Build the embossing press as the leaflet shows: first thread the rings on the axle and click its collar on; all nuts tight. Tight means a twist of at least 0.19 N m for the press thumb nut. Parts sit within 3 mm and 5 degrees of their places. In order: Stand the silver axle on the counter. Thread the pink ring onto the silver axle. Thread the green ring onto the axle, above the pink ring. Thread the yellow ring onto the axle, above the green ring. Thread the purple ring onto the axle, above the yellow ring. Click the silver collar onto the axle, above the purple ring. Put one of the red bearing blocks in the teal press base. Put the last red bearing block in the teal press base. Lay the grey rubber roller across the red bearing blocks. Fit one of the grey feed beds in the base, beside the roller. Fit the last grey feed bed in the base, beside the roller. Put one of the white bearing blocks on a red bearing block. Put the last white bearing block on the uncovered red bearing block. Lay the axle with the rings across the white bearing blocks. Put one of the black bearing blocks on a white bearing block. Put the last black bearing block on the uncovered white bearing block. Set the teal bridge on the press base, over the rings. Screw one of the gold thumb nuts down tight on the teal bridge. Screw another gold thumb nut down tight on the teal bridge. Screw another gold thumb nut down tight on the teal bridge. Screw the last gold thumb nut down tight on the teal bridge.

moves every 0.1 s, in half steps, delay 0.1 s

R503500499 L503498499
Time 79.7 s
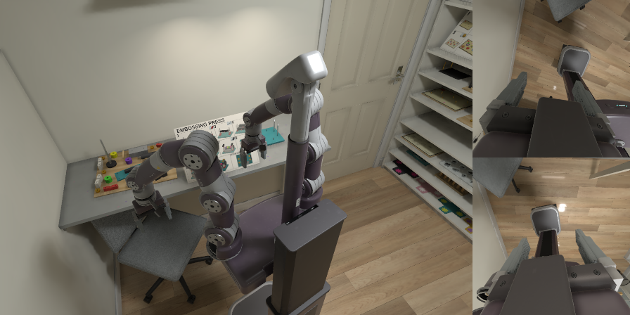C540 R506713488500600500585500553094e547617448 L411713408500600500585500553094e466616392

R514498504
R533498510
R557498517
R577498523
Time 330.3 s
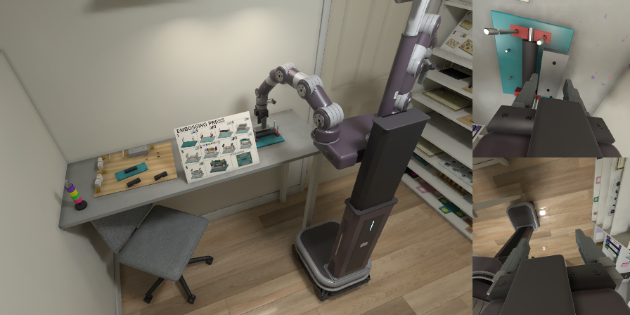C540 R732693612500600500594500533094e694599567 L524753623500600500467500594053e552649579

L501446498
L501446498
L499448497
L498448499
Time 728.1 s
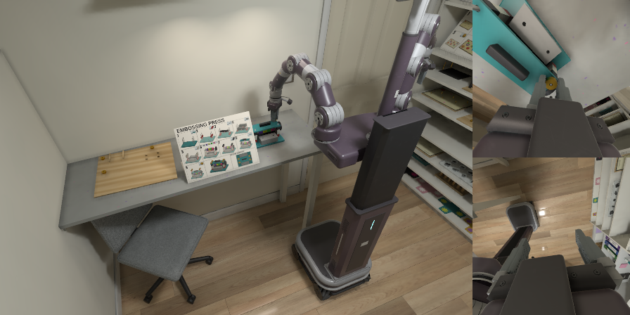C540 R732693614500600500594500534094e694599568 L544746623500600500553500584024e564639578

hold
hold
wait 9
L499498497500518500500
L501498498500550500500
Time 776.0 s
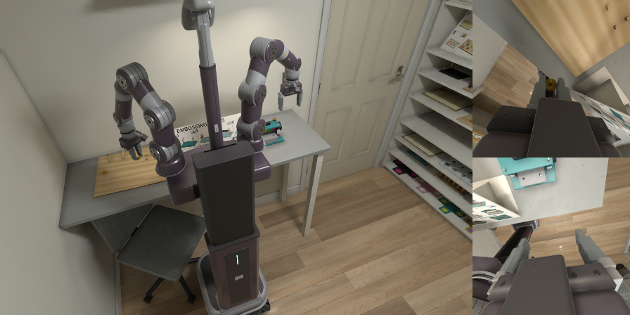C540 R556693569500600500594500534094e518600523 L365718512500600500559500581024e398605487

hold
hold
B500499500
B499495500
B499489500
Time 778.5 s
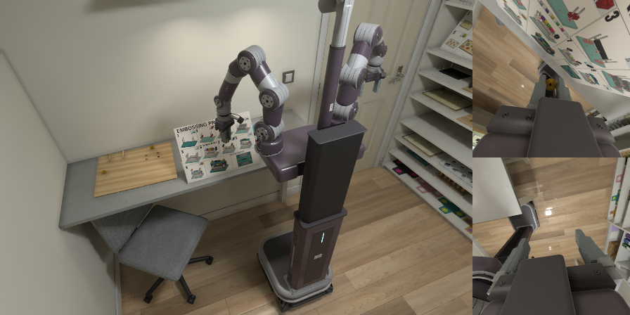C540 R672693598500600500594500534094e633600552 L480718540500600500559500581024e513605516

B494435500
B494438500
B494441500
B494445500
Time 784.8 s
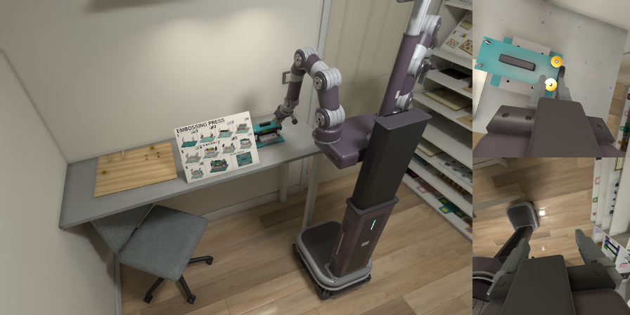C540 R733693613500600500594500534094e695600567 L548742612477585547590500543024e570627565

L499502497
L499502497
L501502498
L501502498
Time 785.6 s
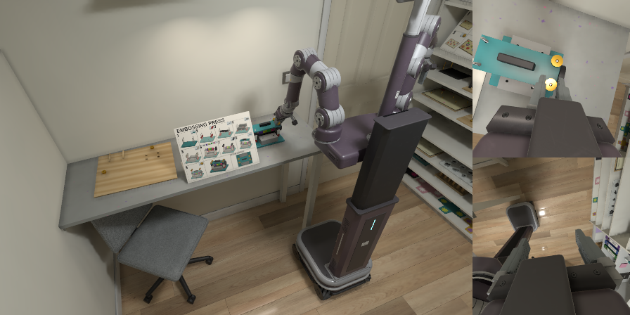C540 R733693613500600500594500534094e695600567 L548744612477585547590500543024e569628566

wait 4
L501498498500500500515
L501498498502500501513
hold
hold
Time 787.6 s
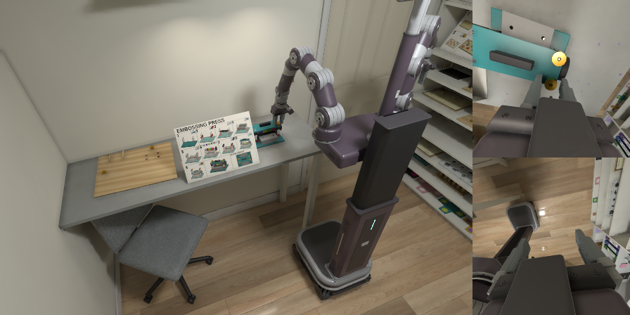C540 R733693613500600500594500534094e695600567 L548745611497600507591500542037e565629574

L499500496489500496500
Re500502500 Le496500511
hold
hold
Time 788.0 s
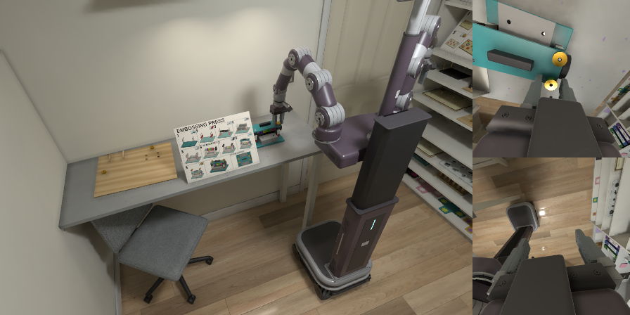C540 R733693613500600500594500534094e695601567 L548745611500600500591500542037e565630576

hold
hold
L501498498500500500497
hold
hold
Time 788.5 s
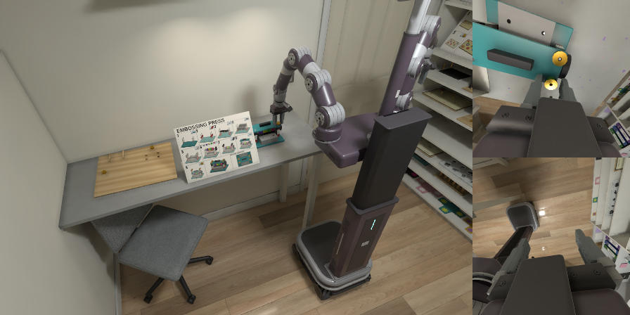C540 R733693613500600500594500534094e695601567 L548745611500600500591500542034e565630576

L499500497501500498497
hold
L499498497500500500497
hold
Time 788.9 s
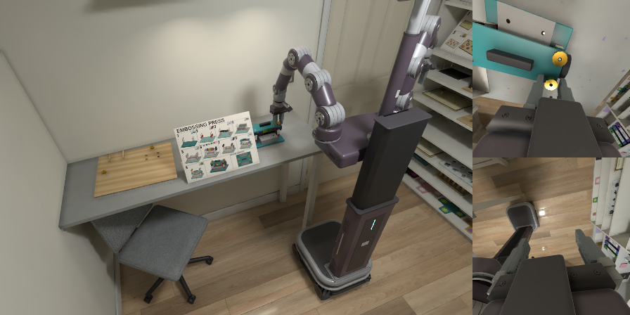C540 R733693613500600500594500534094e695601567 L548746611500600500591500542028e564630576

L501498498500500500497
hold
L501498498502500501497
hold
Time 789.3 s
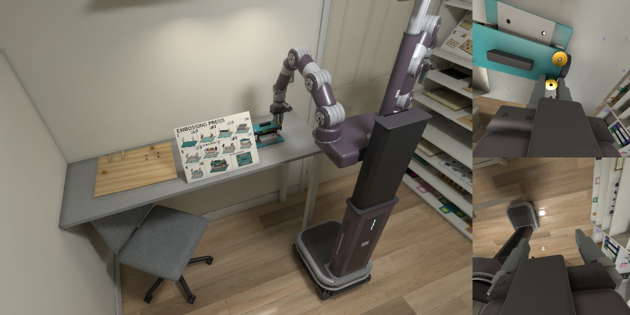C540 R733693613500600500594500534094e695601567 L548745611500600500591500542025e564630576

L501498498500500500497
L501498498500500500497
L501498498500500500497
L501498498500500500497
hold
hold
hold
L501498498500500500497
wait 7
L501498498500504500500
L501498498500514500500
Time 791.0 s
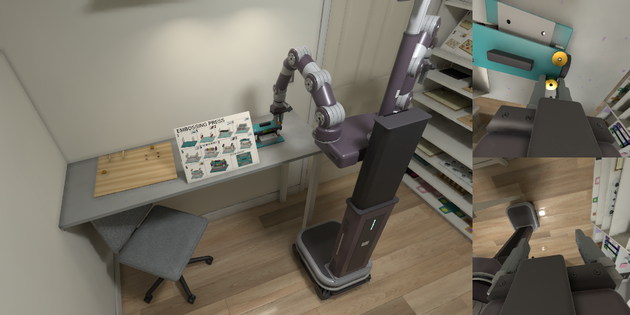C540 R733693613501600500594500534094e695601567 L548745611500600500591500542024e565630576

L501498498500526500500
L501498498500530500500
L501498498500530500500
L501498498500530500500
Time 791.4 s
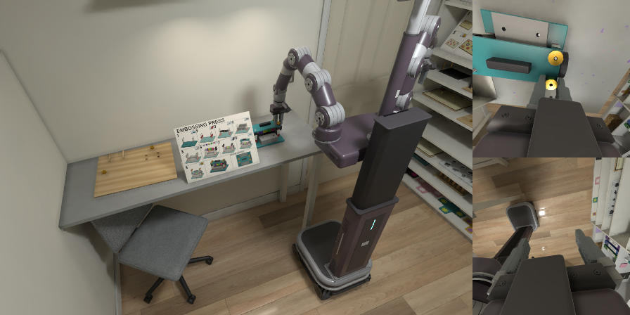C540 R733693613501600500594500534094e695601567 L548745611500600500597500524024e565630576

L501498498500530500500
L501498498500530500500
L501498498500530500500
L501498498500530500500
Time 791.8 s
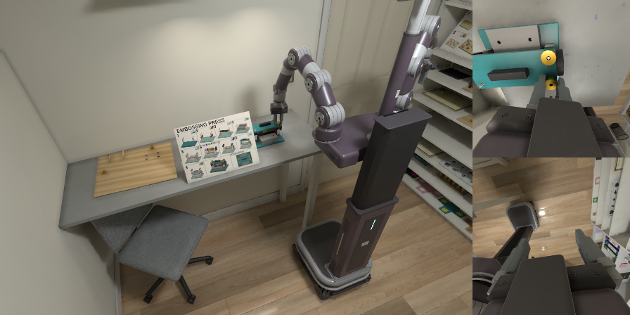C540 R733693613501600500594500534094e695601567 L548745611500600500600500501024e565630576

L501498498500530500500
L501498498500530500500
L501498498500530500500
L501498498500530500500
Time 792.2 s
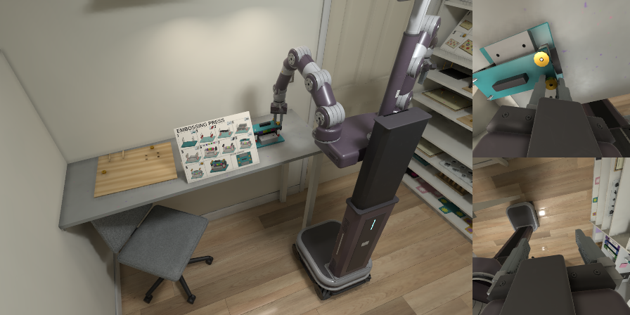C540 R733693613501600500594500534094e695601567 L548745611500600500597500478024e565630576

L501498498500530500500
L501498498500530500500
L501498498500530500500
L501498498500530500500
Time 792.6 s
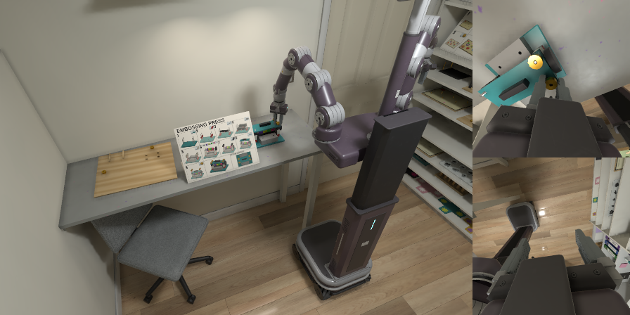C540 R733693613501600500594500534094e695601567 L548745611500600500590500456024e565630576

L501498498500526500500
L501498498502514501500
hold
hold
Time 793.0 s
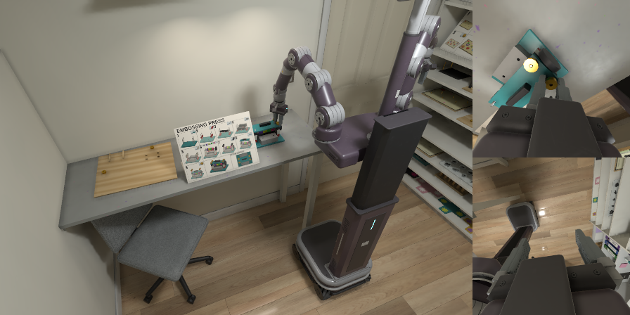C540 R733693613501600500594500534094e695601567 L548745611500600500582501443024e565630576

L501498498500508500500
L501498498500534500500
L501498498500558500500
L501498498500568500500
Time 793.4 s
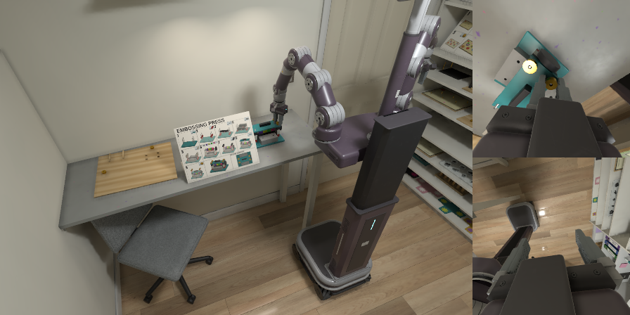C540 R733693613501600500594500534094e695601567 L548746611500600500571500429024e565630576

L501498498500568500500
L501498498500568500500
L501498498500568500500
L501498498500568500500
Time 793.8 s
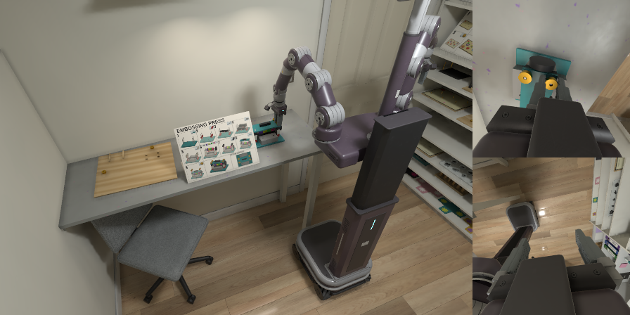C540 R733693613501600500594500534094e695601567 L548746611500600500525500403024e565630576

L501498498500568500500
L501498498500568500500
L501498498500568500500
L501498498500568500500
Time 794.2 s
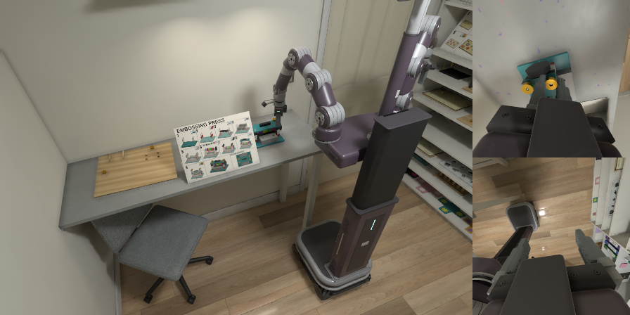C540 R733693613500600500594500534094e695601567 L548746611500600500474500404024e565630576

L501498498500558500500
L501498498500532500500
hold
hold
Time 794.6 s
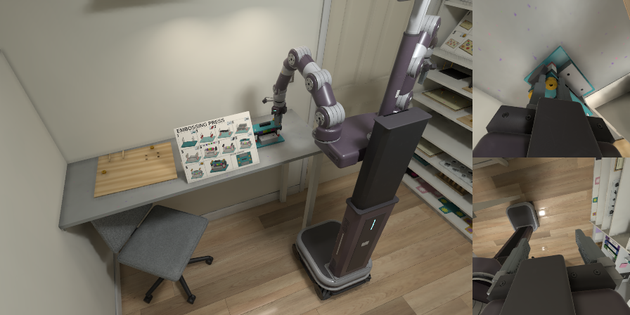C540 R733693613501600500594500534094e695601567 L548746611500600500443500418024e565630576

L501498498500500500514
hold
hold
hold
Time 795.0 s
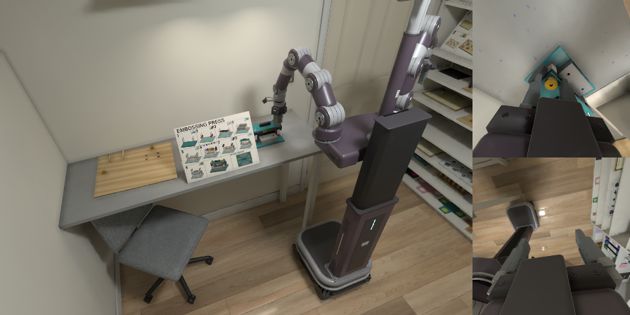C540 R733693613500600500594500534094e695601567 L548745611500600500443500418038e565630576

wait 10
L499498496
hold
hold
hold
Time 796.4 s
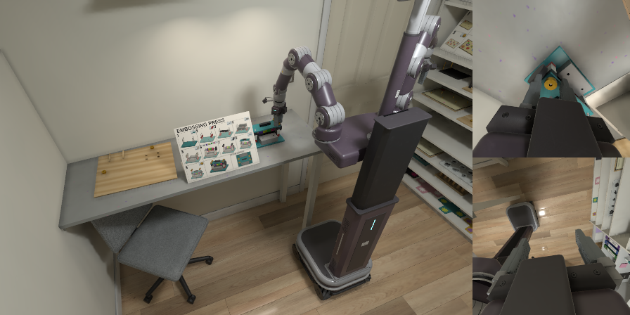C540 R733693613500600500594500534094e695601567 L548745611500600500443500418038e565630576

L501498498500482500500
L501498498500456500500
L501498498500442500500
L499500497500440500500
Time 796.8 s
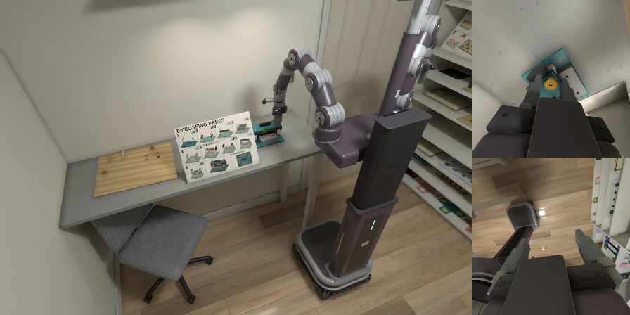C540 R733693613500600500594500534094e695601567 L548745611500600500467500405038e565630576

L499500497500440500500
L499498497500440500500
L500498500500440500500
L501498498500440500500
